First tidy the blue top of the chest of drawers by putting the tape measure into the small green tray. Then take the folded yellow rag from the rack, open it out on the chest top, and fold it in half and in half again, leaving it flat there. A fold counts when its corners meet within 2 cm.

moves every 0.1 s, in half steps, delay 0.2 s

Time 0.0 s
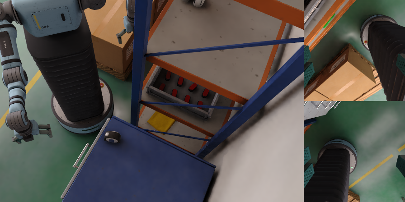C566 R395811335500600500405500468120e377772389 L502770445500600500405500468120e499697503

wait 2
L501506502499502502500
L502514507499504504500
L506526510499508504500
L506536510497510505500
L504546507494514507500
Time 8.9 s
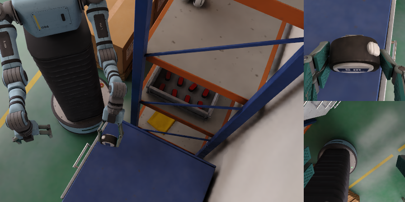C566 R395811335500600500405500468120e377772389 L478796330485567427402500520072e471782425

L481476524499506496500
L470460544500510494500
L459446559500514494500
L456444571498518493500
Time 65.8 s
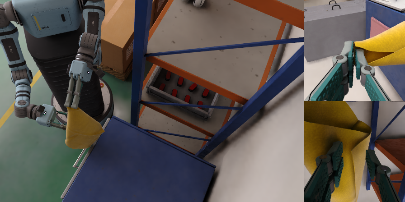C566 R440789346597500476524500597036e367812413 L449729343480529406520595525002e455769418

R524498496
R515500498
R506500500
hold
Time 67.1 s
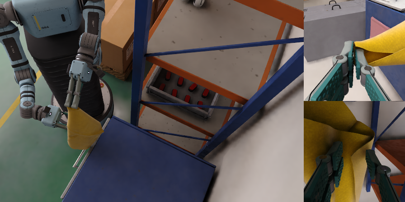C566 R445789345597500475525500597036e371811412 L449729343479529406520595525002e455769419

hold
hold
hold
hold
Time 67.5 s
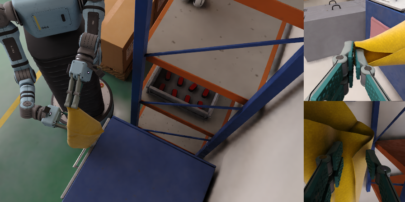C566 R445789345597500475525500597036e371811412 L449729343479529406520595525002e455769419

hold
hold
hold
hold
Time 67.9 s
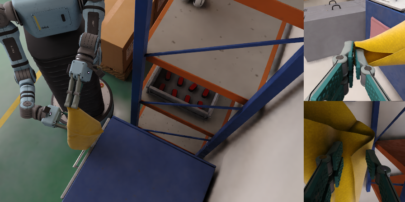C566 R445789345597500475525500597036e371811412 L449729343479529406520595525002e455769419

hold
hold
hold
hold
hold
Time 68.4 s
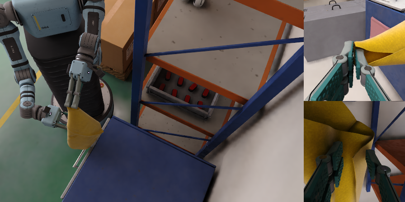C566 R445789345597500475525500597036e371811412 L449729343479529406520595525002e455769419

hold
R500500500500500500464
hold
hold
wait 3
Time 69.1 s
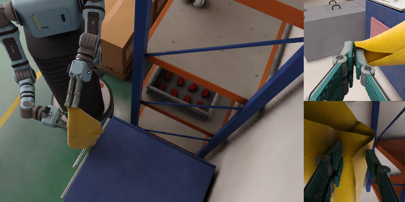C566 R445789345597500475525500597036e371811412 L449729343479529406520595525002e455769419

hold
hold
hold
hold
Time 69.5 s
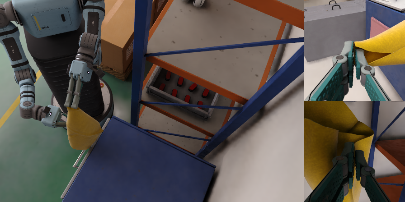C566 R445789345597500475525500597002e371811412 L449729343479529406520595525002e455769419

hold
hold
hold
hold
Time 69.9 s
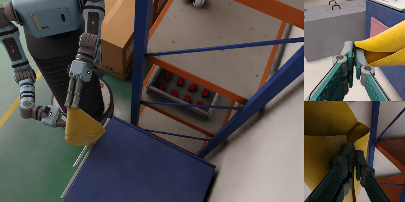C566 R445789345597500475525500597002e371811412 L449729343479529406520595525002e455769419

hold
hold
hold
hold
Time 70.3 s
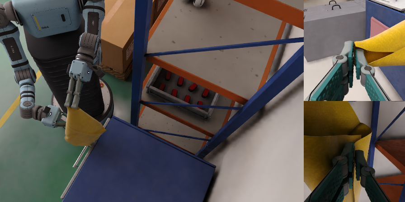C566 R445789345597500475525500597002e371811412 L449729343479529406520595525002e455769419

hold
hold
hold
hold
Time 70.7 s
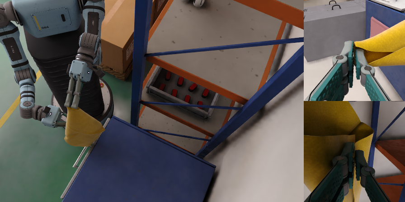C566 R445789345597500475525500597002e371811412 L449729343479529406520595525002e455769419

hold
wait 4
R498498501 L502500501
R495496503 L504500501
R492492500495500503500 L511502505501498502500
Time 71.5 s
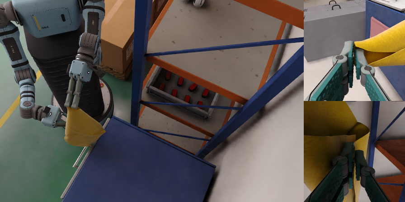C566 R445789345597500475525500597002e371811412 L449729343479529406520595525002e455769418

R488486499491502504500 L519506507502492507500
R481474493482506505500 L530510510505486514500
R476464489475510508500 L540512513505480518500
R471452484472510511500 L549514517507476521500
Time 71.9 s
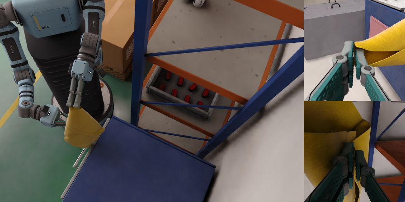C566 R443786345597501474526505597002e369811412 L452730344482529406516595527002e457770419

R470444481472510511500 L557518520507474521500
R474438481472510511500 L561522521507472521500
R482436483472512511500 L559524518507474521500
R490432485470512511500 L559528518507476519500
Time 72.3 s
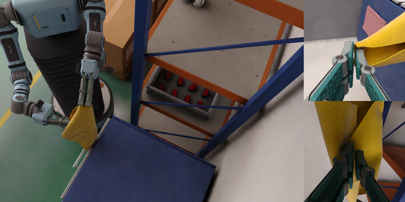C566 R437777342595503467531525592002e367808407 L463734348493531405497595531002e461774420

R501428490472510511500 L555532517508476517500
R512422493472508513500 L552538516509468511500
R518418495474510514500 L548542513513458506500
R522414494474510514500 L542548511511452507500
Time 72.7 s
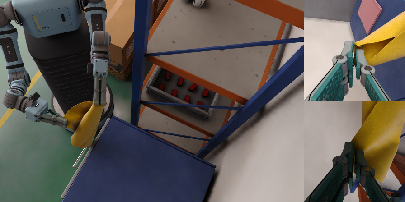C566 R436762339592503460534545582002e370801402 L474740351505535407479592534002e464778422

R526414497475510516500 L539552510506452510500
R528418497475510516500 L530552510502460509500
R532422498475510516500 L523550508502470509500
R534428499475508514500 L511544505502484507500
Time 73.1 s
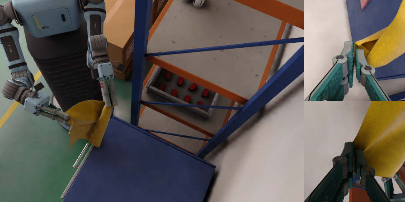C566 R441745338589505454533563570002e380789397 L483750354530541414464588530002e456783423

R533436501475508514500 L503540503505494505500
R533444501477506515500 L495538503505502503500
R533446501477504515500 L487536503505508503500
R533450501478504513500 L481534503503514503500
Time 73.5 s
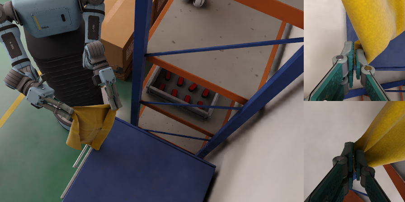C566 R447732337586506449529576558002e386780396 L485758355537544418457586527002e453787425

R533450501476504512500 L474534503505520503500
R537452502476504512500 L470536502505528503500
R535452501476504512500 L466538501505532503500
R529458502479504507500 L470536502503530503500
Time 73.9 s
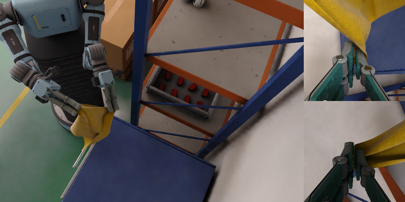C566 R455722337584508446520588543002e394768396 L480764355527546415458585533002e453793428

R518464501485504502500 L476532504505524503500
R506470500 L487528503506514502500
hold
hold
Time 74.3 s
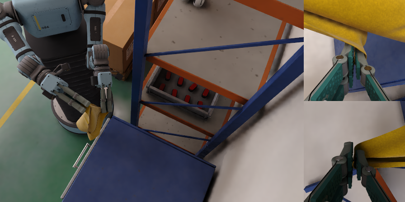C566 R462718337582511444511593534004e397763398 L474767355510545411462584539002e457795429

hold
hold
hold
L501500498
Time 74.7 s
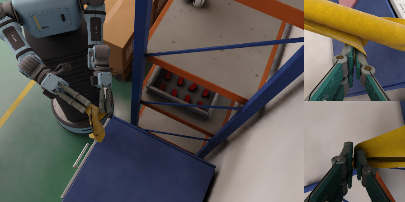C566 R461718337582511444511593534004e397763398 L474767355509545411461584539002e457795430

L496478493
L492470490
L492472490
L495484495
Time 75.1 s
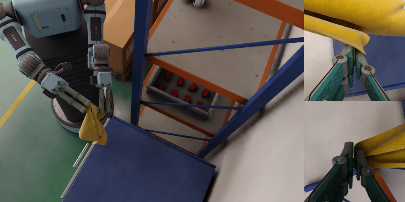C566 R461717337582509444512594533002e397762398 L474764354509546412462583540002e457792427

L498494499
hold
hold
hold
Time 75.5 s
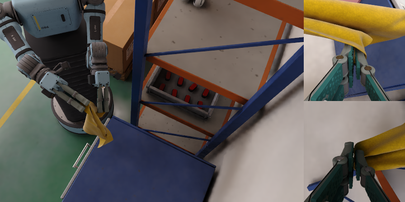C566 R461715337582507443514594532002e397762398 L473760352509547412463583541002e457788425

hold
hold
hold
hold
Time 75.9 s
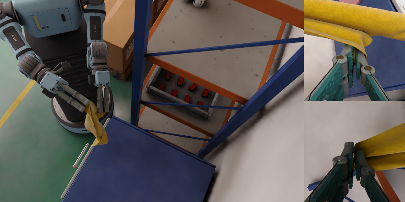C566 R461716337582507443515594532002e397762398 L473760352509547412463583541002e457788425

hold
hold
hold
hold
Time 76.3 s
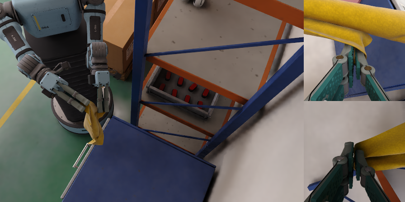C566 R461716337582507443515594532002e397762398 L473760352509547412463583541002e457788425

hold
hold
hold
hold
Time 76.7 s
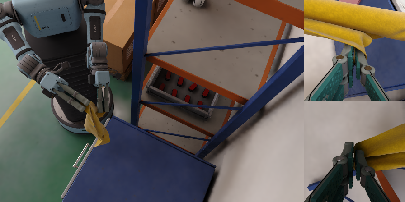C566 R461716337582507443515594532002e397762398 L473760352509547412463583541002e457788425

hold
hold
hold
hold
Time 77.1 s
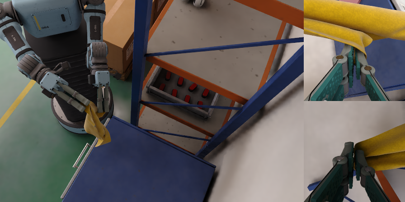C566 R461716337582507443515594532002e397762398 L473760352509547412463583541002e457788425

hold
hold
hold
hold
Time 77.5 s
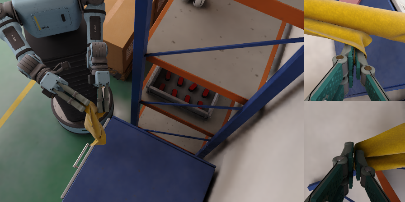C566 R461716337582507443515594532002e397762398 L473760352509547412463583541002e457788425

hold
hold
hold
hold
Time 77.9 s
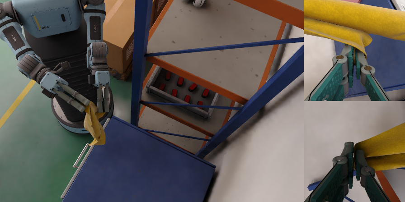C566 R461716337582507443515594532002e397762398 L473760352509547412463583541002e457788425

hold
hold
hold
hold
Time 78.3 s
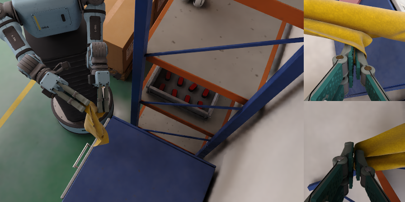C566 R461716337582507443515594532002e397762398 L473760352509547412463583541002e457788425

hold
hold
hold
hold
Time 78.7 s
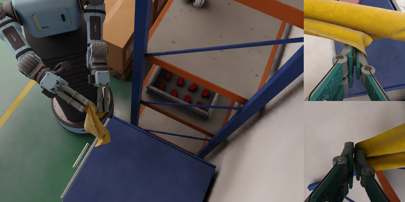C566 R461716337582507443515594532002e397762398 L473760352509547412463583541002e457788425

L500500500500500500500
hold
hold
hold
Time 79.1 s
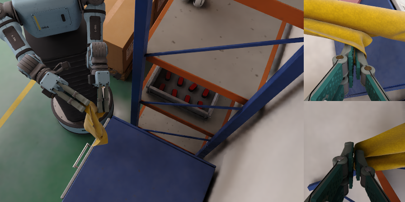C566 R461716337582507443515594532002e397762398 L473760352509547412462583541002e457788425

hold
L499502502502500499521
L500504500502502499526
hold
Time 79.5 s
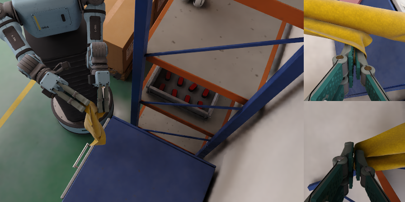C566 R461716337582507443515594532002e397762398 L473760352509547412462583541003e457788425

L500500500500500500510
L499498502499500502500
L499498504500498506500
L497496518500496516500
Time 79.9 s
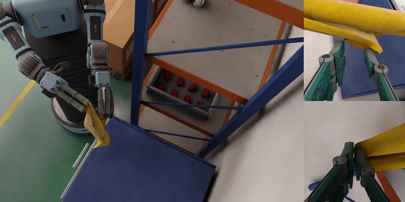C566 R461715337582506443515594532002e397762398 L473760352509548413463583542031e458788425

L497492534499496527504
L496488553495496534500
L496488561492498537500
L495492563491500541500
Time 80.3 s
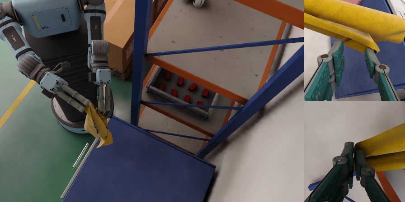C566 R461715337582507443515593532002e397762398 L472759357504548412451577540035e461789426

L496496559492502544500
L497502551498504545500
L498506545504504545500
L497510541510500546500
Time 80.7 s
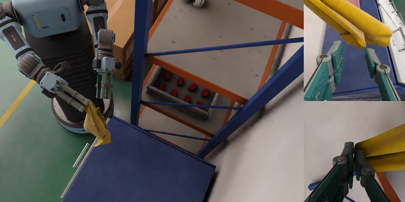C566 R461715337582507443515594532002e397762398 L471758370493541409430563534035e473794431

L498512539513498545500
L496514536516496542500
L496518536516494540500
L497522532517492538500
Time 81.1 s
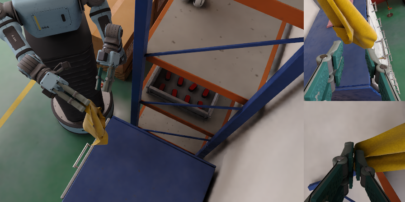C566 R461715337582507443515594532002e397762398 L471759377482542411416540536035e483795436

L498526529517492536500
L498524522513494530500
L498518516509496521500
L498510508505498512500
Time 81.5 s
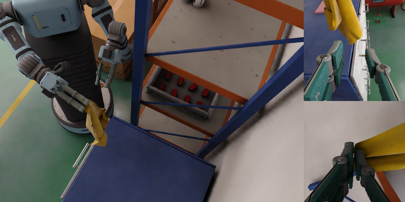C566 R461715337582507443515594532002e397762398 L471764384475546415406509532035e492797445

hold
hold
hold
hold
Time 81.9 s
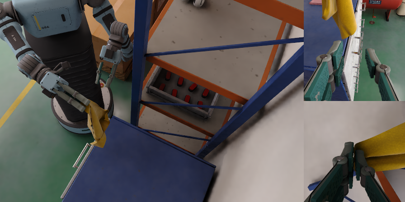C566 R461715337582507443515594532002e397762398 L470766386473546416405501531035e494798446

hold
hold
hold
hold
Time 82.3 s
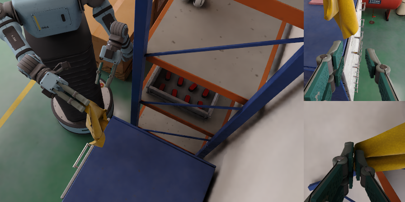C566 R461715337582507443515593532002e397762398 L470766385473546416405501531035e494798446

hold
hold
hold
hold
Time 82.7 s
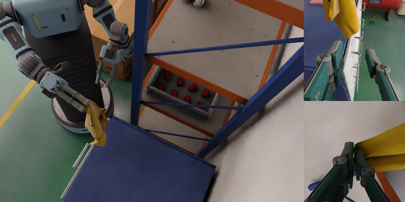C566 R461715337582507443515594532002e397762398 L470766385473546416405501531035e494798446

hold
hold
hold
hold
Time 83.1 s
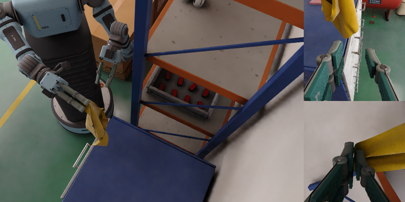C566 R461715337582507443515594532002e397762398 L470766385473546416405501531035e494798446

hold
hold
hold
hold
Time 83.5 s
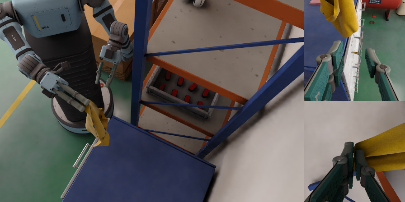C566 R461715337582507443515594532002e397762398 L470766385473546416405501531035e494798446

hold
hold
hold
hold
hold
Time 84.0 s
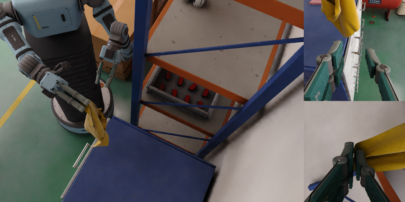C566 R461715337582507443515594532002e397762398 L470766385473546416405501531035e494798446

hold
hold
hold
hold
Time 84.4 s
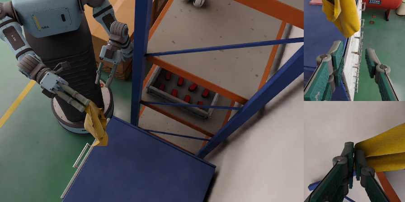C566 R461715337582507443515594532002e397762398 L470766385473546416405501531035e494798446

hold
hold
hold
hold
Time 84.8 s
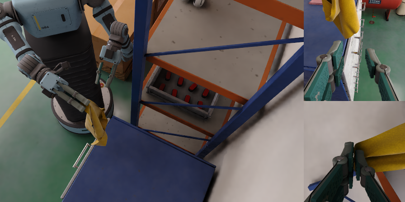C566 R461715337582507443515594532002e397762398 L470766385473546416405501531035e494798446

hold
hold
hold
hold
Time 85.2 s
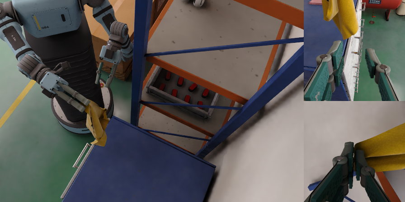C566 R461715337582507443515594532002e397762398 L470766385473546416405501531035e494798446

hold
hold
hold
hold
